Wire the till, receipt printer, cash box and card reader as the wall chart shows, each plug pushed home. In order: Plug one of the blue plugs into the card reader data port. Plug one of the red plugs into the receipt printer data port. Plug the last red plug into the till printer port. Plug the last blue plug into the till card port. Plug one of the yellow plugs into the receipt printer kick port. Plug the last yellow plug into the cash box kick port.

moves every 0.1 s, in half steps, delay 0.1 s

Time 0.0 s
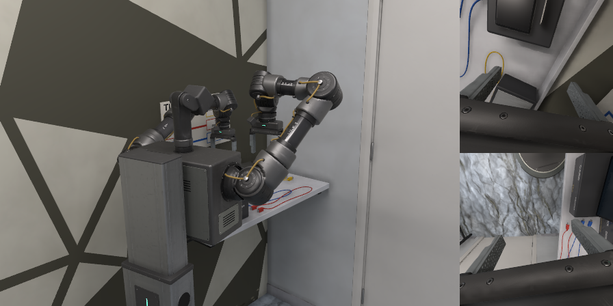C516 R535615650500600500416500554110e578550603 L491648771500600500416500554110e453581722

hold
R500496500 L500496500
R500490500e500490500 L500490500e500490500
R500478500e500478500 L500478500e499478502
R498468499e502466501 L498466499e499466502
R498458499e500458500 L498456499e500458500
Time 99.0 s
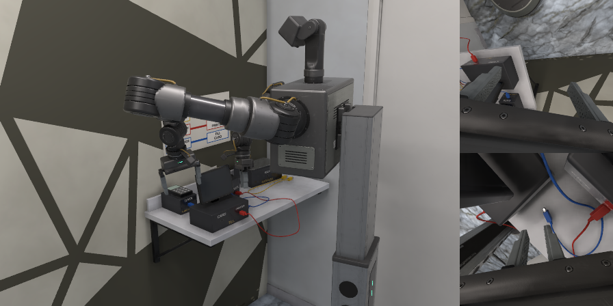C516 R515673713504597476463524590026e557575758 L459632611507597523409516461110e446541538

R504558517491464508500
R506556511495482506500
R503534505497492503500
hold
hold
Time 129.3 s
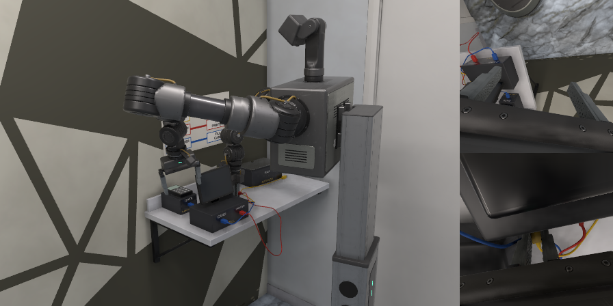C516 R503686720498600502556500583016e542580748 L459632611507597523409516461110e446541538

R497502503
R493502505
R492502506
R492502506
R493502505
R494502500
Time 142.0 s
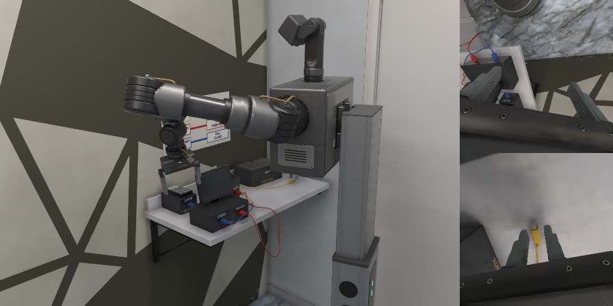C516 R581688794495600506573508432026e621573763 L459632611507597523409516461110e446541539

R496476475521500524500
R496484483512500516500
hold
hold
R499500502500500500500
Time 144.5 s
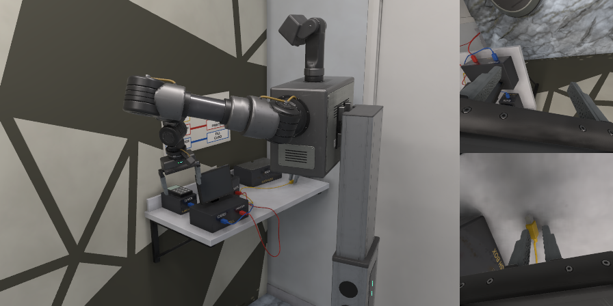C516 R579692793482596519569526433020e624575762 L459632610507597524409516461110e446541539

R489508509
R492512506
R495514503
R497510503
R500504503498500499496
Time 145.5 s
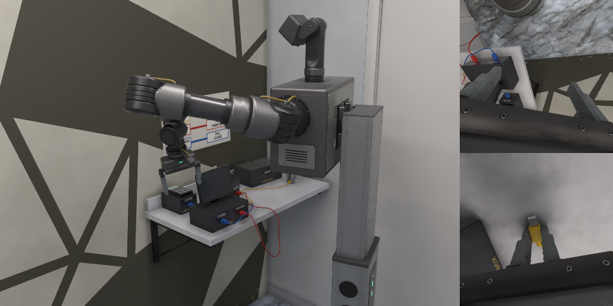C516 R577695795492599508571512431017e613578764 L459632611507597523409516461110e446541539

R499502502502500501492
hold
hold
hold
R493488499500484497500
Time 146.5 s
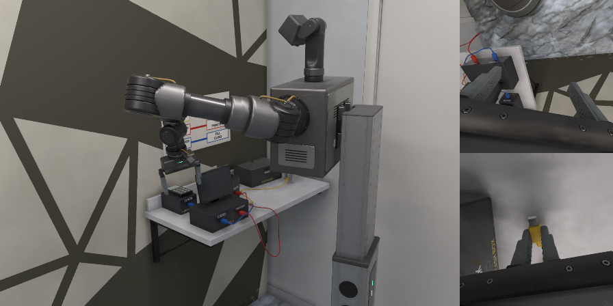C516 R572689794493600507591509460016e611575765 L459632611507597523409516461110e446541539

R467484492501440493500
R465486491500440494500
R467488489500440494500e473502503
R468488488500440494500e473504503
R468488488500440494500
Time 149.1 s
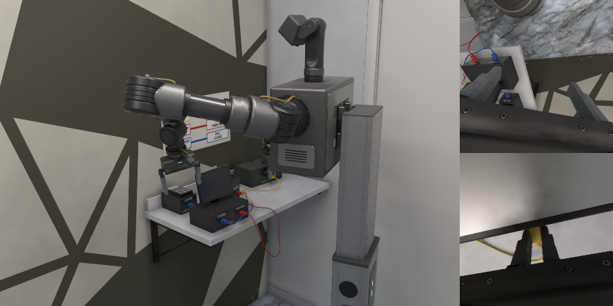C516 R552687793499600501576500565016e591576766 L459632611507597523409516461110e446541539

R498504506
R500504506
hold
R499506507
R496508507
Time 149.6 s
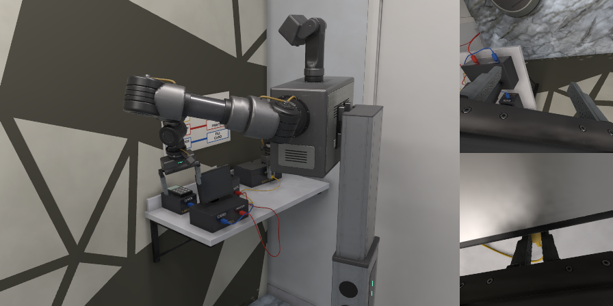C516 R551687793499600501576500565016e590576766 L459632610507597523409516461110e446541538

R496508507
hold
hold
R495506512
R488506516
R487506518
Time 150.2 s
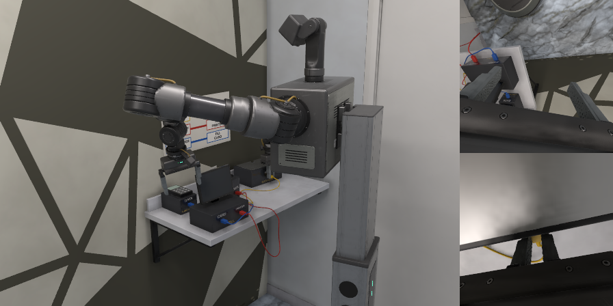C516 R551687794499600501576500565016e588577766 L459632610507597524409516461110e446541539

R487506518
hold
hold
R496504507
R499502502
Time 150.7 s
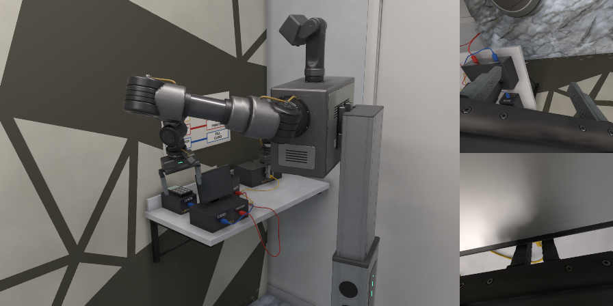C516 R550687795500600501576500565016e587577765 L459632610507597524409516461110e446541539

R503502497
R504502495
R505502494
hold
hold
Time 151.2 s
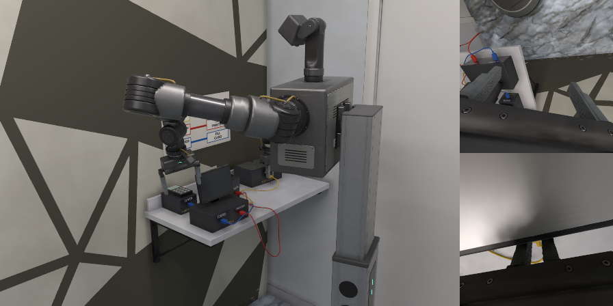C516 R550687795499600502576500565016e589576766 L459632611507597523409516461110e446541538

R501498498500500500500
hold
hold
hold
R501498498
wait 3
R501498498500500500515
R501498498500500500510
hold
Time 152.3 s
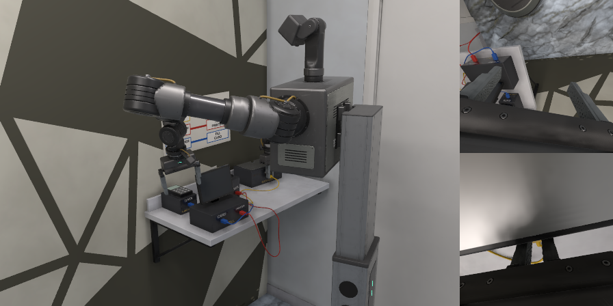C516 R550687795499600502576500565024e589576766 L459632611507597523409516461110e446541538

hold
hold
hold
hold
hold
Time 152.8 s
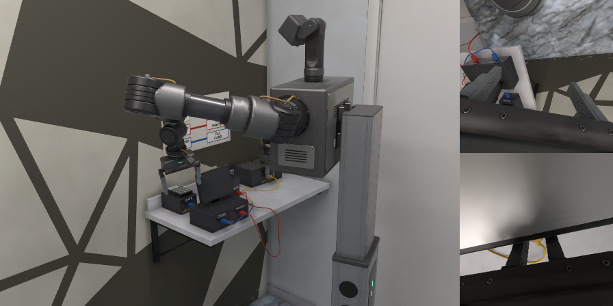C516 R550687795498600502576500565026e589576766 L459632611507597523409516461110e446541539

R500500500
hold
R501498498
R504488495
R508474494498500499500
R508452494
R507430495
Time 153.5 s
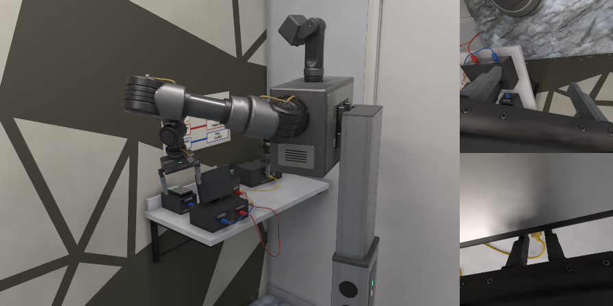C516 R551682794499600502576500565026e592573766 L459632611507597523409516461110e446541539

R504414493
R505406486498500499506
R507402471
R510400455498500499527
R513414437
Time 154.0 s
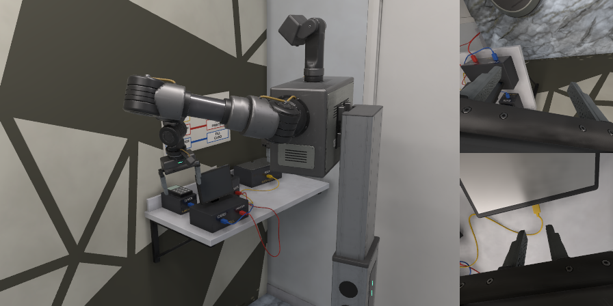C516 R553659788499600502576500565046e604563766 L459632611507597523409516461110e446541539

R516424424498500499524
R517432427
R515438441
R509464465
hold
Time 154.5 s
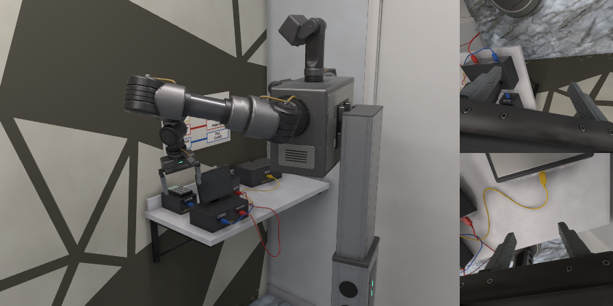C516 R556642773499600502576500565070e614559765 L459632610507597523409516461110e446541539

R500500497
hold
hold
hold
Re496490499
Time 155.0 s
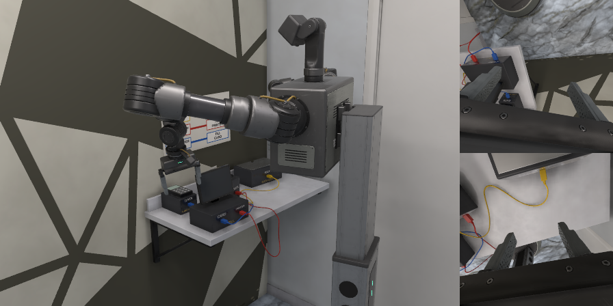C516 R556642773500600501576500565070e614559765 L459632611507597523409516461110e446541539

R500498497
R498498499
hold
hold
hold
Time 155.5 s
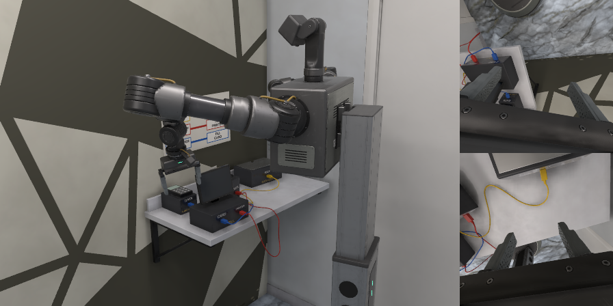C516 R556642772500600501576500565070e613558765 L459632611507597523409516461110e446541538

hold
hold
hold
hold
hold
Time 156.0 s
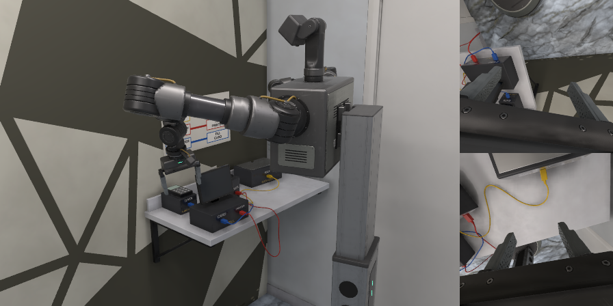C516 R556642772500600501576500565070e613558765 L459632611507597523409516461110e446541538

done
